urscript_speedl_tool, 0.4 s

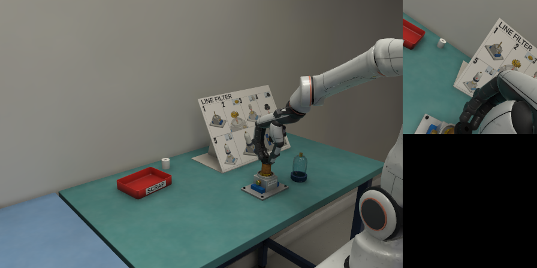R 226 488 1173, -1 100 4, -54 -4 84, 18, tips 22 47 176, 34 86 177, 8 87 179, -14 61 79, -31 60 73. Base. Camera 614, 0 33 94, 100 0 0

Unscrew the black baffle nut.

speedl(in_tool([0.001, 0.002, 0.000, -0.01, 0.04, -0.76]), a=5)
rq_move(249)
set_thumb([0.000, 0.000, 0.000])
set_index([0.000, 0.000, 0.000])
set_middle([0.000, 0.000, 0.000])
set_ring([0.000, 0.000, 0.000])
set_little([0.000, 0.000, 0.000])
set_base([0.000, 0.000, 0.000])
